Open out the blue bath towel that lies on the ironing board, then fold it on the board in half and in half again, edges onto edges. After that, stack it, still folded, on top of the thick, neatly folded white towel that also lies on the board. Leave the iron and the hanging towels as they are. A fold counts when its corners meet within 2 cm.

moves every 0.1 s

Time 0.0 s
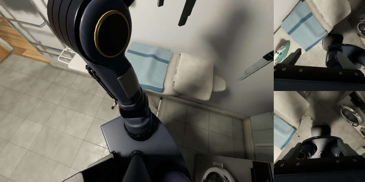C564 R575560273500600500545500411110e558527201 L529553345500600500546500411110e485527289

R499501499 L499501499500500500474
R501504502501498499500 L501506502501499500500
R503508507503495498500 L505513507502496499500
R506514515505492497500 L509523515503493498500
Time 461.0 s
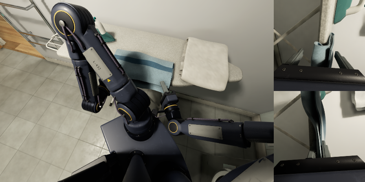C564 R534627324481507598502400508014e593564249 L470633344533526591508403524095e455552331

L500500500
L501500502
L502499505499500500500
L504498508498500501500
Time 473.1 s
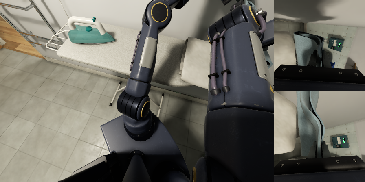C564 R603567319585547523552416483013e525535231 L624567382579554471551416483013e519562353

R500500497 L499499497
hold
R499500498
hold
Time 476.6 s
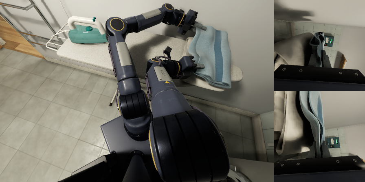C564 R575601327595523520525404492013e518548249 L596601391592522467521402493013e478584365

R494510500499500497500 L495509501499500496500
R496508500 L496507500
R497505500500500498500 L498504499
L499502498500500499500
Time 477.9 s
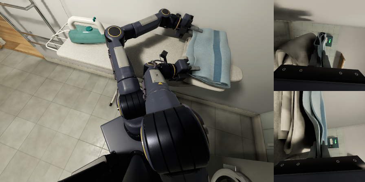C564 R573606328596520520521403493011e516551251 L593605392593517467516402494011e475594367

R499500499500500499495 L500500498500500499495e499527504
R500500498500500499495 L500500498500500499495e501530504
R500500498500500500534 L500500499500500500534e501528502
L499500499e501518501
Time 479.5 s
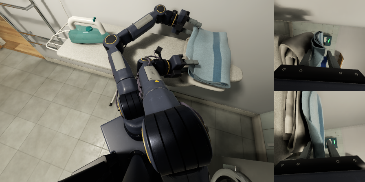C564 R565601331596519520521402493045e516551251 L586601394593517467516401495045e471605367

R475500506 L475500507
R476500506 L477500506
R479500506 L478499505
R484501504 L483500504
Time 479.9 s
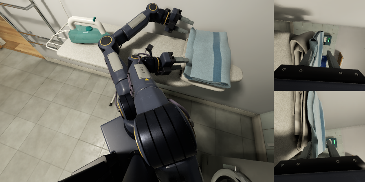C564 R557601333596519520521402493045e513554253 L577601397593517467516401495045e466605365

R488500502 L488500502
R494500500 L494500500
R498501499
hold
L500501499
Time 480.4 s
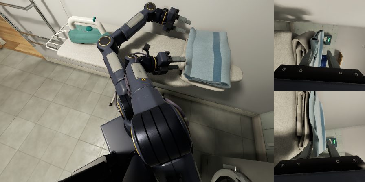C564 R554601334596519520521402493045e512556253 L574601398593517467516401495045e464605364

hold
hold
R500500499
L500501499
hold
L500500499
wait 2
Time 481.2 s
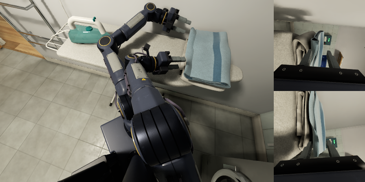C564 R554601334596519520521402493045e512556253 L574601398593517467516401495045e464605364

R500497499501501503460 L500497499501500503460
R501492498502502507460 L501493499503499507460
R502487498503503512460 L502488498504499511460
R502485498503504515500 L502486497505499514500
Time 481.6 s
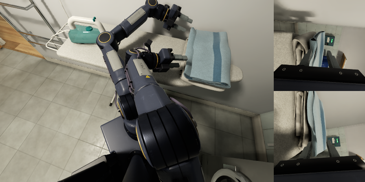C564 R554598334594528518530405490044e515553252 L575598398591527468525404492042e466598364

R504484497503504516500 L503485497506498516460
R507487496503504516471 L505487497506498517472e516463496
R512490495502504516500 L509489496506499517500
R517493495501504516500 L514492494506499516500
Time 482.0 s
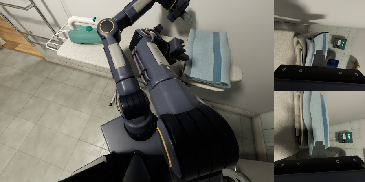C564 R557592333586549514551416484000e524547250 L577593398582551474548414484000e472582362

R520496494501504516500 L518495492506499516500
R521498493501504516500 L521497490506499515500
R522498493501504517500 L523497490507499516500
R522499493501504517500 L522498490507499516500
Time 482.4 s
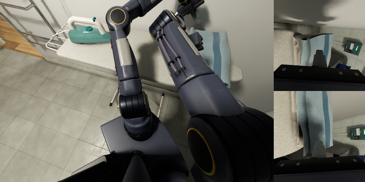C564 R566590331572569510569431479000e535543248 L586591394568571480567429478000e485570360

R522499492501504517500 L522498490507499516500
R522499492501503516500 L522499490507498516500
R520501493501503516500 L521501490507498516500
R521505493501504516500 L521505490506499515500
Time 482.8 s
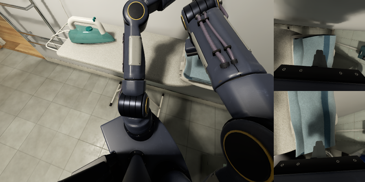C564 R575590329553584508583450474000e547541245 L595590391549586489582450473000e503563357

R523513492501503512500 L523512490504500511500
R525518491502501508500 L525518490503500507500
R521520492502500505500 L521519491502500505500
R517519493502500503500 L518519493502500504500
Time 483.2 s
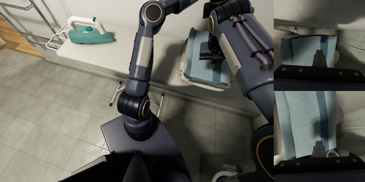C564 R585597326541591508588463471000e556540242 L605597387538592493588462471000e516565356

R511515495501500502500 L512515495502500503500
R508511495501500502500 L508510495
R504506497 L504505497
L501502498500500500500
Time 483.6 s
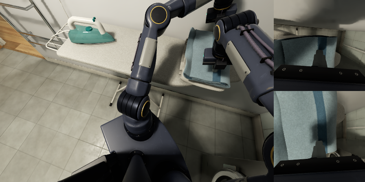C564 R589602324539592510589465471000e559539241 L609602386535594495589465470000e520566356

hold
hold
R500500498
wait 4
R499507499 L499506498e499505503
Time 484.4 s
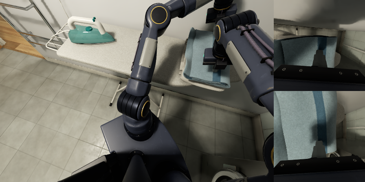C564 R589601324539592510589465471000e559539240 L609602386535594495589465471000e520567356

R499512499 L499511498
R500512499 L499512499
R500509498 L499508499
L500504498
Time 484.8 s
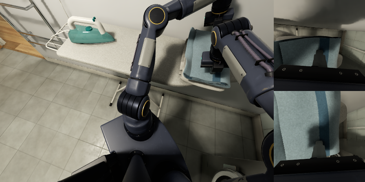C564 R589606324539592510589465471000e559540241 L609606386535594495589465471000e519568357

hold
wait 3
R500502499 L499501499
L499502499
hold
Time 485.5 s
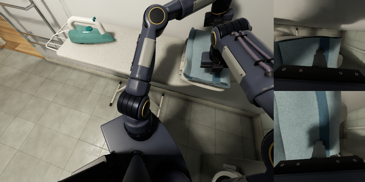C564 R589606324539592510589465471000e559540241 L609606386535594495589465471000e519568357

R499502498
L500501498
R500502498
R502502498 L502502498
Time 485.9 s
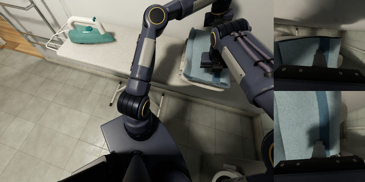C564 R589606324539592510589465471000e559540241 L609606386535594495589465471000e519568357

R505502497 L505502497
R509501496 L509501495
R513502495 L512501495
R513502495500500500500 L512502495
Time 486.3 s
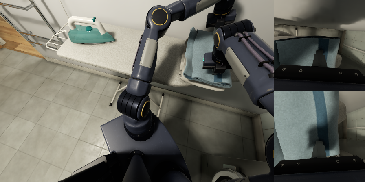C564 R593607323539592510589465471000e561540240 L613607385535594495589465471000e523569357

R511501495 L510501495
R509501496 L508501496
R507502496 L506502497
R505502497 L503502498
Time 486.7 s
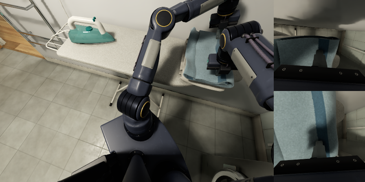C564 R596607322538592510589466471000e563539240 L616607384535594495589466470000e526570356

hold
L501502498
hold
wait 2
R501495498 L501495498
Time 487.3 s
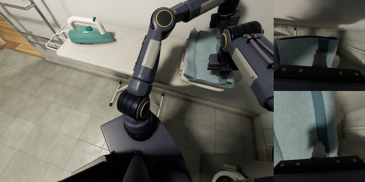C564 R596607322539592510589466471000e563539240 L616607384535594495589465471000e526570356

R500488499 L500487498
R494481501 L494481500
R485479503 L485479503
R476485506 L475485506
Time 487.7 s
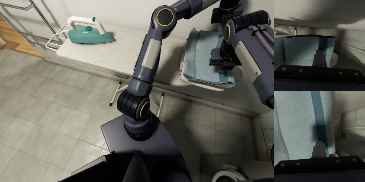C564 R595601323539592510589466471000e561539239 L614601384535594495589465470000e525567354

R470494508 L470494508
R467499509 L467499509
R468500508 L468499508500500501500
R471500507 L471500507
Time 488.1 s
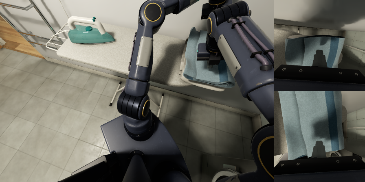C564 R582598327539592510589465471000e555540243 L602598388535594495589465471000e513563356

R475500506 L475500506e480499503
R480500505 L480500504
R485500504 L485500503
L492500501
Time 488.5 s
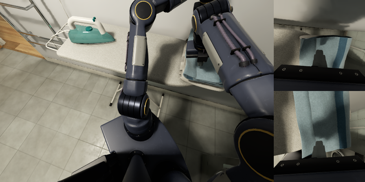C564 R572597330539592510589465471000e551541246 L592598391534594495589466471000e506562356

R497501499
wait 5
R500501499
hold
hold
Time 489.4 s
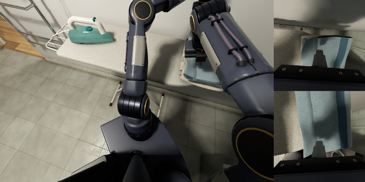C564 R571598330539592510589465471000e551541246 L591598391534594495589466471000e505562356

hold
R503502498 L503502497
R507503496 L507503496
R513505494 L512505495
R516507493 L515507494
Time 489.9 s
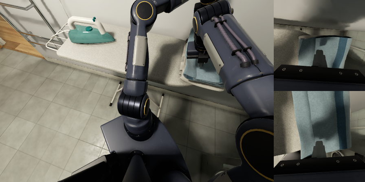C564 R574599329539592510589465471000e552541245 L594599390534594495589466471000e508563356

R516508494 L516508493
R514510494 L515510493
R510512495500500500500 L510512495
R506514496 L505514497
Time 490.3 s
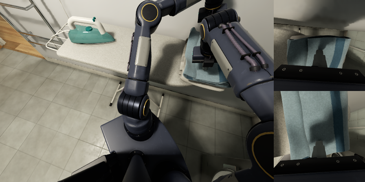C564 R580602327539592510589465471000e555540244 L600603388534594495589466471000e512565357

R502512498 L502511498
R501509498 L501509498
R500505498
hold
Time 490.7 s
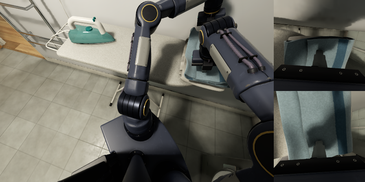C564 R581607327539592510589466471000e556541244 L601607388534594495589466471000e512566358

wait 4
R500502499
L500502498
hold
L500501499
R500502499
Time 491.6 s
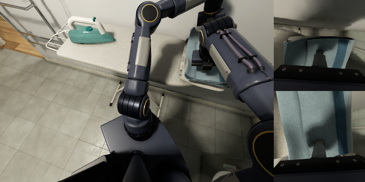C564 R581607327538592509589466471000e556541244 L601607388534594495589466471000e512566358

hold
R498502499 L498502499
R496502500 L496502500
R493502501 L493501501
R491502502 L490501502
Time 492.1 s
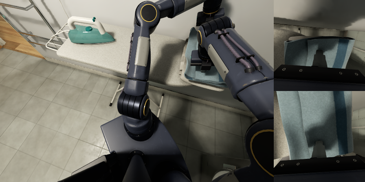C564 R580607328539592509589465471000e555541245 L600607389534594495589466471000e510566358

R489502502 L489501502
R490502501 L490502502
R492502501500500501500 L492501501
R493502501 L494501500
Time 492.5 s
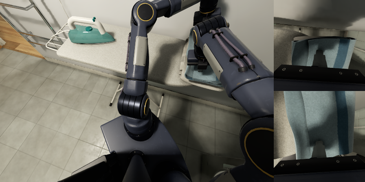C564 R577607328539592509589465471000e554541246 L597607390534594495589466471000e507565358

hold
hold
L498501500
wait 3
R500501499 L500501499
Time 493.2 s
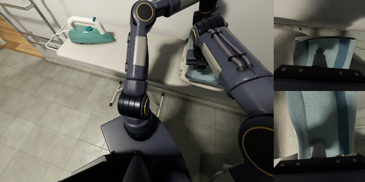C564 R576607329539592509589465471000e553542246 L596607390534594495589466471000e507565358

R502500498 L503501498
R505500497 L506501497
R509501496 L509501495
R511501495 L510500495
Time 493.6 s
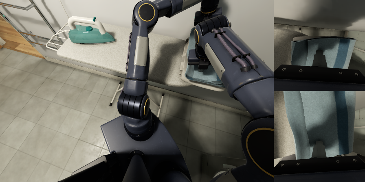C564 R578607328538592509589466471000e555541245 L598607389534594495589466471000e509565358

R510501496 L509500495
R507501497 L508501496
R504501497 L505501497
L503501498
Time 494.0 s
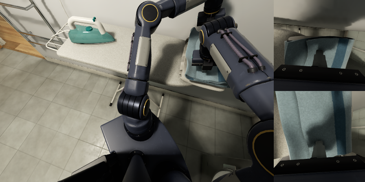C564 R581607327538592509589466471000e556541244 L601607388534594495590466471000e512566357

R501501498
hold
hold
R502501498 L502500497
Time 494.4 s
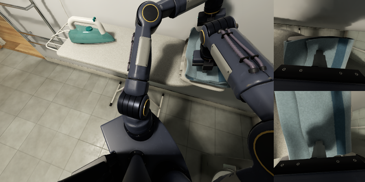C564 R582607327538592509589466471000e556541244 L601607388534594495590466471000e512566357

R504501497 L504499497
R506501497 L507499496
R507501496 L508500496
R508501496 L508501496
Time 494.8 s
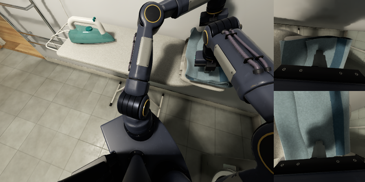C564 R584607326538592509589466471000e557540243 L604607387534594495589466471000e514566357

R507501497 L507501496
R505501497 L505500497
R504501498 L503500498
R502501498 L502501498
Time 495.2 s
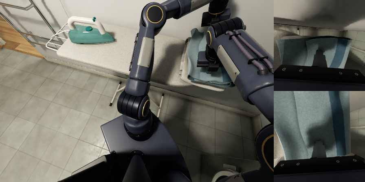C564 R586607325538592509589466471000e558540243 L606607387534594495589466471000e516566357

L501501498
hold
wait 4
R500503499 L500502498
L500503498
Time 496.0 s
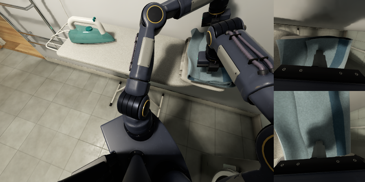C564 R586607325538592509589466471000e558540243 L606607386534594495589466471000e516566357

R500503498 L500503499
R500503498
R500504499 L500503498
hold
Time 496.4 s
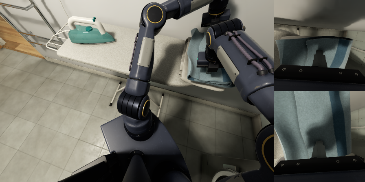C564 R586607326538592509589466471000e558540243 L606607386534594495589466471000e516567357

L500503499
R499504499 L499503499499500500500
R497504500 L497504499
R494504501 L494504501
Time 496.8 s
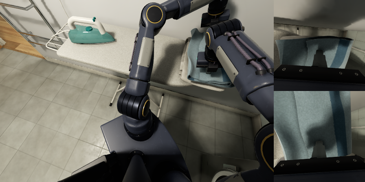C564 R586608326538592509589466471000e558540243 L606608387534594494589466471000e516567357

R490504502 L490503502
R487504503 L487503503
R486504503 L487504503
R487504502 L489504503
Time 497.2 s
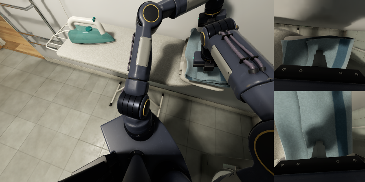C564 R583608327539592509589465471000e556541244 L603608388535594494589465471000e512566358

R489504502 L491504502
R492504501 L492504502
hold
R495504500
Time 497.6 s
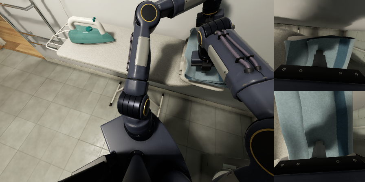C564 R581608327539592509589465471000e555541245 L601608388535593494589465471000e510565358

hold
hold
R496503500 L497502501
R496501499 L497501501
R499501499 L499500500
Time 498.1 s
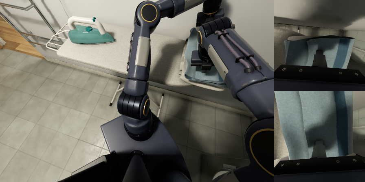C564 R581607327539592509589465471000e555541245 L601607388535594494589465471000e511565358

R502501498 L503500498
R505501497 L506501497
R507502496 L507501497
R508502495 L508501497
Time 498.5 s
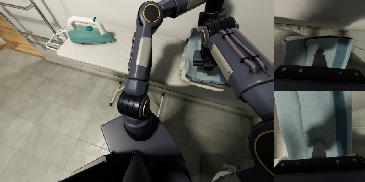C564 R583607327538592509589466471000e557541244 L603607387534594494589466471000e514566357

R507502496 L507501497
R506502497 L505501497
R505502497 L503501497
hold
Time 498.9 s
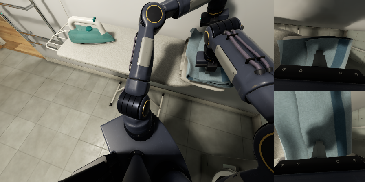C564 R585607326538592509589466471000e558540243 L605607387534594494589466471000e516566357

L501501498
hold
L501501498
hold
R501501498
R501500498 L500500499
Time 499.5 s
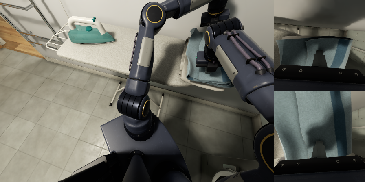C564 R585607326538592509589466471000e558540243 L605607387534594494589466471000e516566357

R501499498 L500499499
R500499499 L500499498
hold
hold
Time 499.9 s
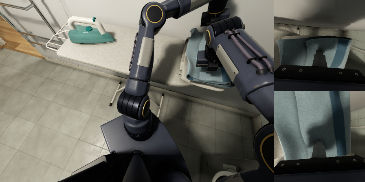C564 R585606326538592509589466471000e558540243 L605607387534594494589466471000e516566357

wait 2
R500501498
hold
R500500499 L500500499
R500499499 L500499498
R502500498 L502500498
